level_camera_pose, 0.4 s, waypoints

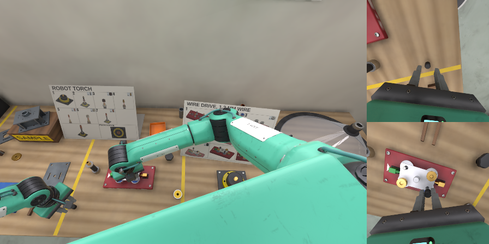R -216 730 249, -2 100 5, 90 0 43, 17. L -475 765 140, -1 100 0, -45 -1 -89, 34. Base. Head -18 53. Camera 815, 0 80 60, 100 0 0
R446683312498600505590500543017 L381691285499600500455499411034 B500500500 E500500

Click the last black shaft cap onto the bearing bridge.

R446683312498600505590500543000
